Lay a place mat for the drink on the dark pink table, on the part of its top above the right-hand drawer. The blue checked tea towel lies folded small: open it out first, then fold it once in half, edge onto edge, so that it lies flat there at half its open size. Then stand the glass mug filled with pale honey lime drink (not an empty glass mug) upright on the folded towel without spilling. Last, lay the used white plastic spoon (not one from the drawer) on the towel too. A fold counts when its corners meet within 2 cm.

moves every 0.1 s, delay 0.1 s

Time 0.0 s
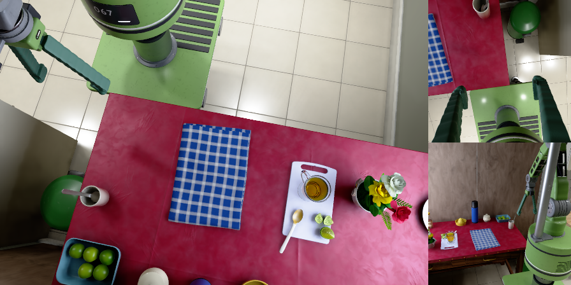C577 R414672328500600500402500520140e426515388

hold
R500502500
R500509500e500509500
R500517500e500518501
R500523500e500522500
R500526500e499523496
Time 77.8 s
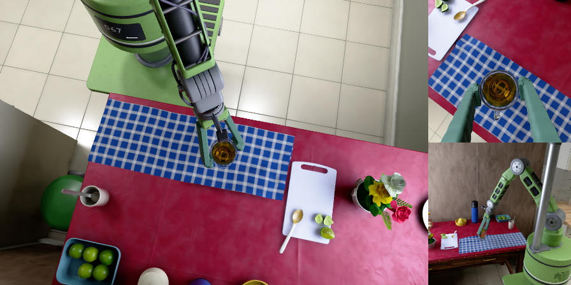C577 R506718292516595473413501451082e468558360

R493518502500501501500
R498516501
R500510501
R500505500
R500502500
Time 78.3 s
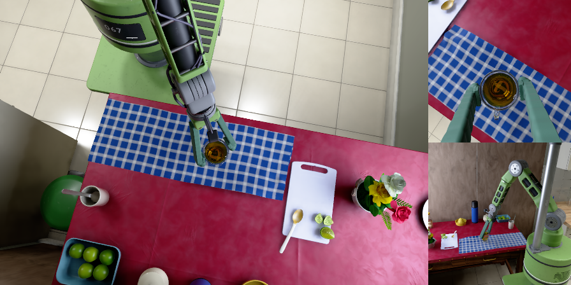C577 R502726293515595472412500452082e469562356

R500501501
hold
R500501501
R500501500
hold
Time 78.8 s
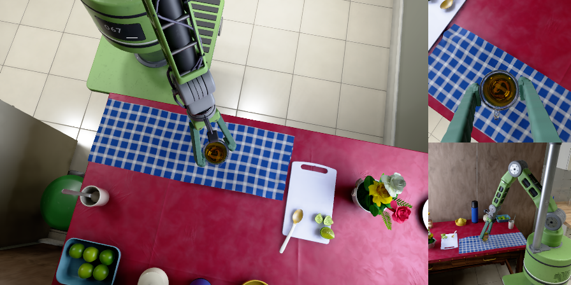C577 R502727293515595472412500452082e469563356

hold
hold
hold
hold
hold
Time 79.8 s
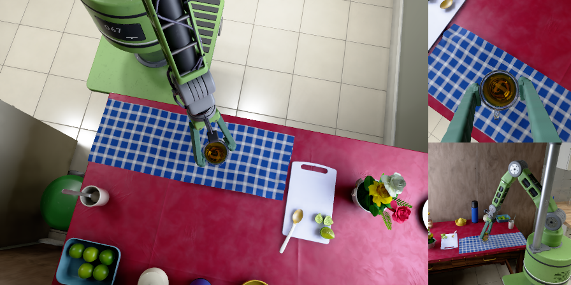C577 R502727293515595472412500452082e469563356

hold
hold
hold
R500500500500500500526
hold
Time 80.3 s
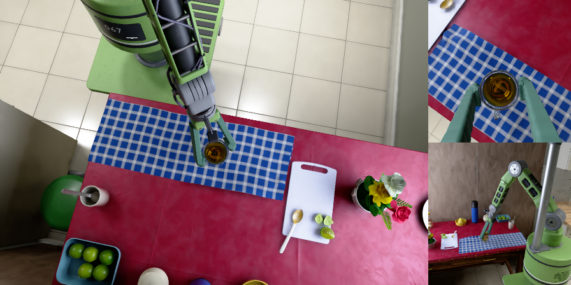C577 R502727293515595472412500452082e469563356

hold
hold
hold
hold
hold
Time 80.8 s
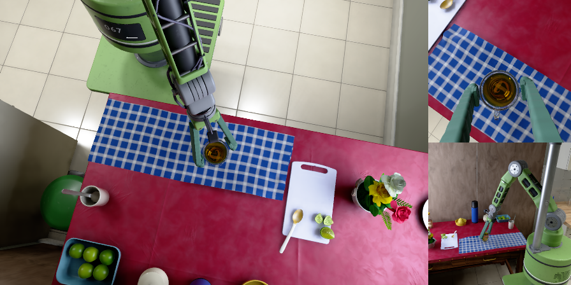C577 R502727293515595472412500452094e469563356

hold
R500497501
R498486504
R496472507
R496459508
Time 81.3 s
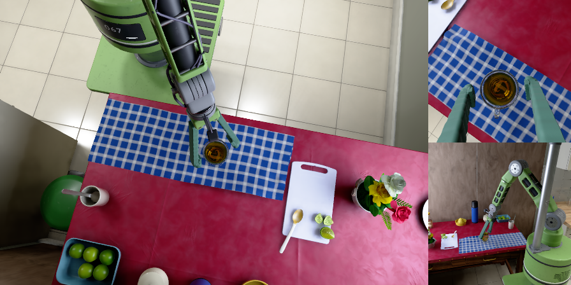C577 R502724294515595472412500452108e468561357

R501455504501500500460
R516466488501500500460
R531479472501500500460
R538489463
R539491462
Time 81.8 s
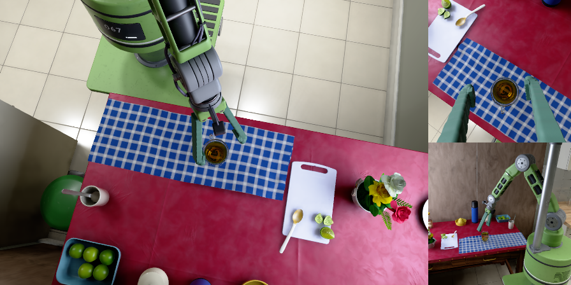C577 R508705290515595473412500453108e465552366

R539491463498500499460
R539493463498500499460
R539497462499500499460
R537502463498501499460
R531509467494506498460
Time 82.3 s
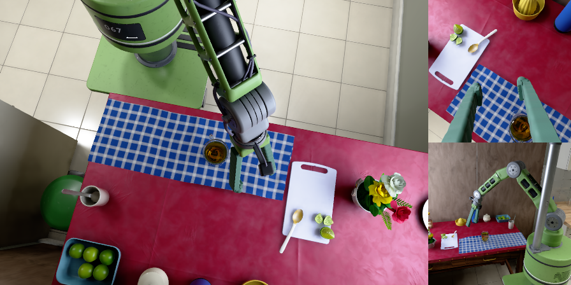C577 R529701270514595474412500453073e475565357

R526513471490511497461
R523517473487514497500
R521522474487515497500
R520525476487515497500
R520525476487515497500
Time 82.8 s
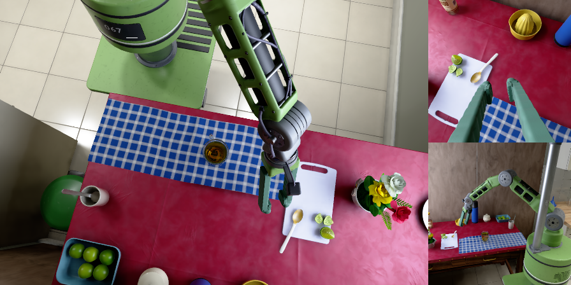C577 R543709253509590457404497472028e487580352

R520525476486515497500
R520526476486515498500
R520526476487514498500
R519525476488514497500
R515520480489512497500
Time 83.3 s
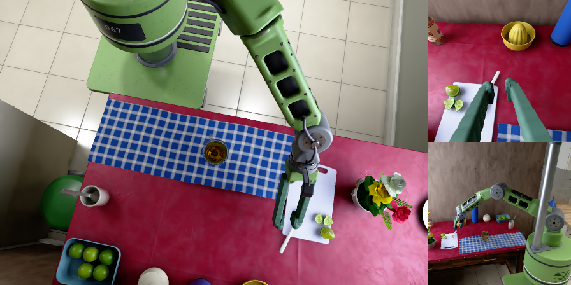C577 R554723240497578438400497500025e501604350

R511515487491508498500
R506508493
hold
R501500500499500500500
hold
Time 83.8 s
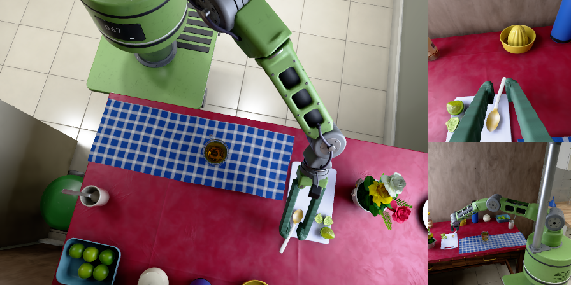C577 R559730234491571430401500514025e507622350

hold
hold
R500501499
R499506494
R498512490
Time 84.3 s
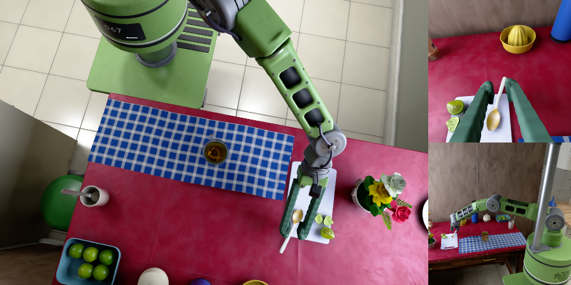C577 R559730234490571430401500514025e507623350

R498516488
R498516487
R499515487
R500514489
R500510494
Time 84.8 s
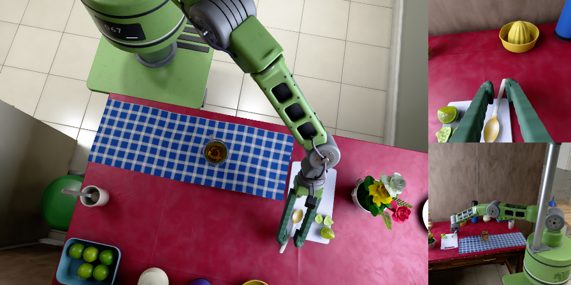C577 R558738228490571430401500514025e506637348

R500506498
R501504499
R500505500
hold
hold
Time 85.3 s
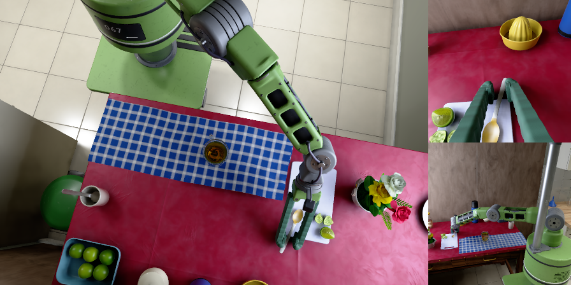C577 R558742226490571430401500514025e505644348

hold
R500500500500500500475
hold
hold
hold
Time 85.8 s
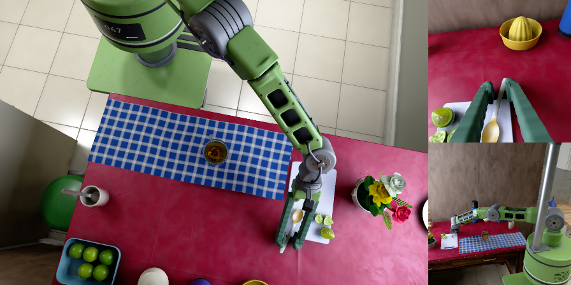C577 R558742226490571430401500514025e505644348

hold
hold
hold
hold
R500499500
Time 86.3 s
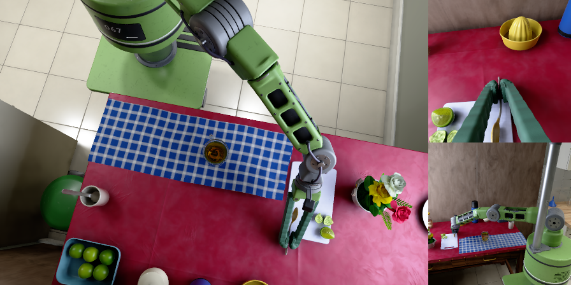C577 R558742226490571430401500514002e505644348

R499492502
R498484504
R497477506
R496475507
R497477506
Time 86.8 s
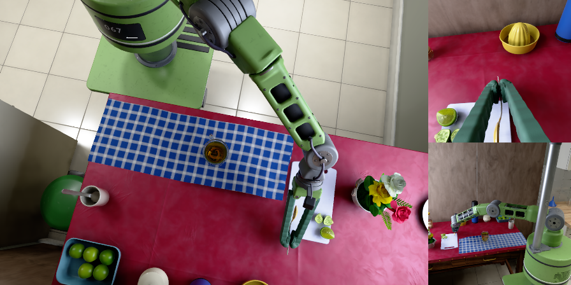C577 R557735227491570429401501513001e505633348

R497483505
R498491503
hold
hold
hold
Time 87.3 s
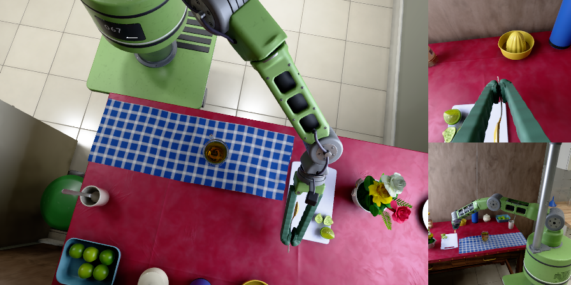C577 R556728230490571430401500514001e505622348

R496500511500500504500
R492500523501500508500
R488499534501500511500
R484500542502501514500
R483499545503501515500
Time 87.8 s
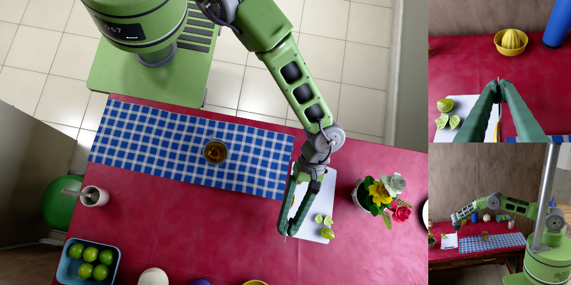C577 R553728239484570430401491513001e508617352

R483499546503502516500
R483500546503502516500
R484500545502501516500
R484500545503501516500
R484502542503502515500
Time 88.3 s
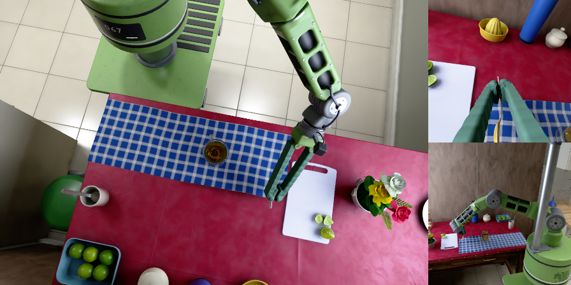C577 R544728263466565432408464512001e515610362

R488507532502502511500
R492513520501501508500
R496518510
R499521504
R499521501
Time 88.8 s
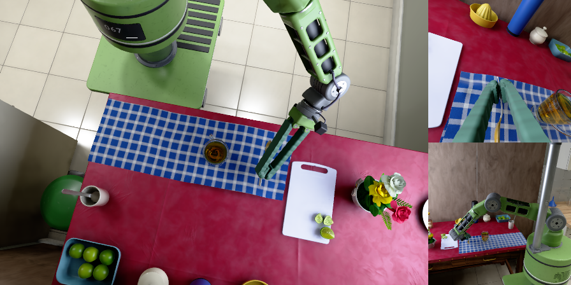C577 R539733278453560435416447512001e520614368

R500518500
R500510500
R500504501
hold
hold
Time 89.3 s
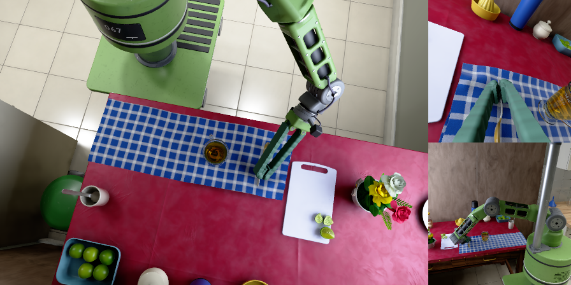C577 R538740279454560435416447512001e521621368

R500500499500500500518
hold
hold
hold
hold
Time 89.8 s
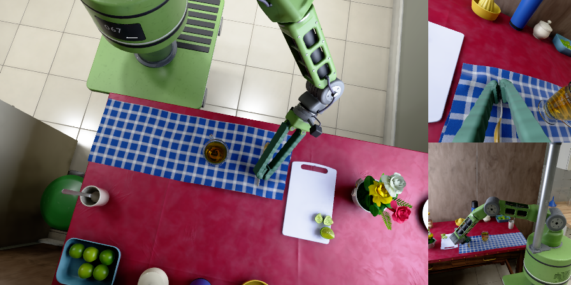C577 R538740279454560435416447512004e521620368

hold
R501504500501500500500
hold
R501504500500500500519
R501495501
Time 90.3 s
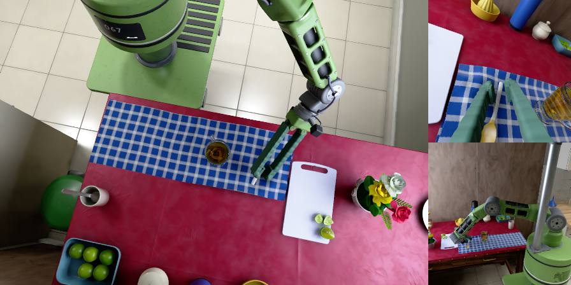C577 R538739278453560435416447512023e521620368

R501482501
R500467500
R500458500
R500455500
R499455500
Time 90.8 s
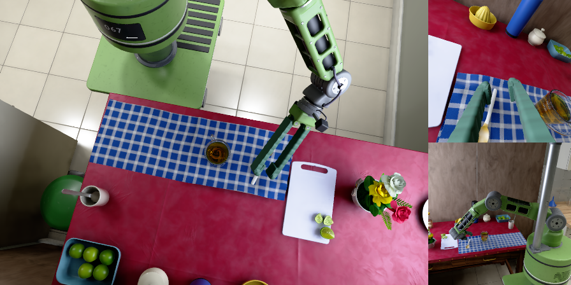C577 R539726279454560434416448511041e519608369

R499455500
R500457500
R500466500
R500476500
R499488499
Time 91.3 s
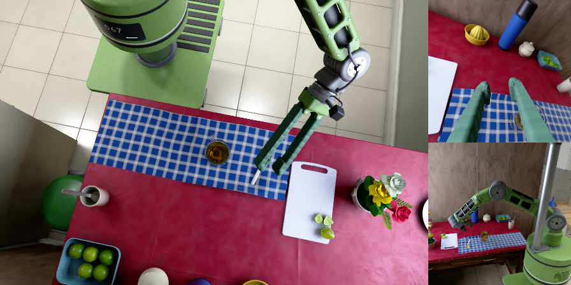C577 R538703279454560434415448511042e514592372

hold
R500500500
hold
hold
hold
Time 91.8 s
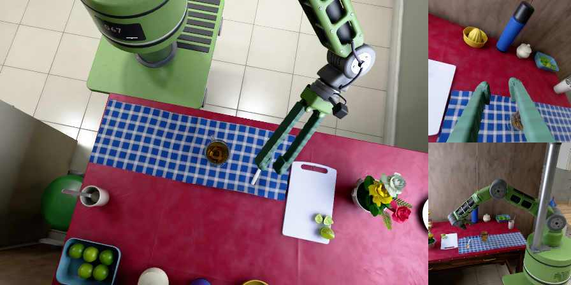C577 R538700279453560435416447512042e513590373

hold
hold
hold
hold
hold
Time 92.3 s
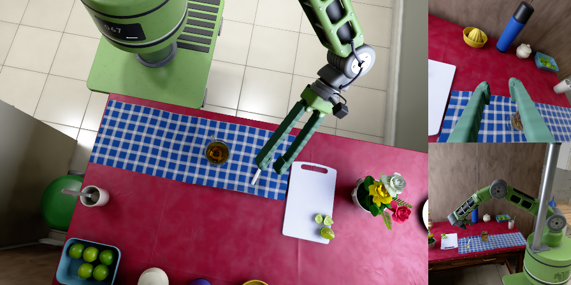C577 R538700279453560435416447512042e513590373

hold
hold
hold
hold
hold
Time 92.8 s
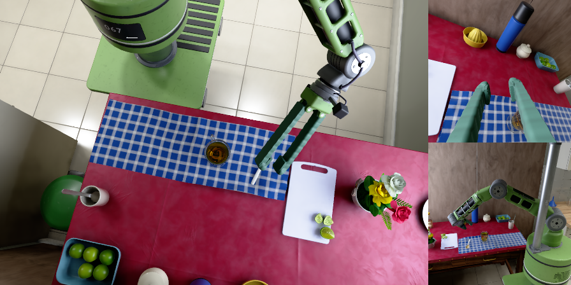C577 R538700279453560435416447512042e513590373

hold
hold
hold
hold
hold
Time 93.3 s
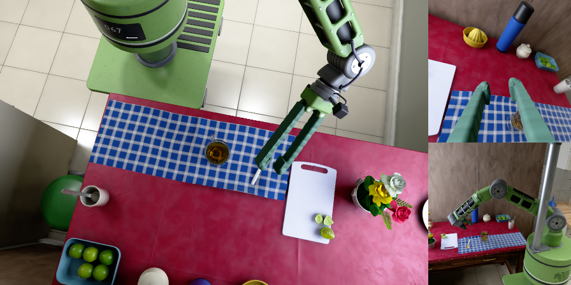C577 R538700279453560435416447512042e513590373

done
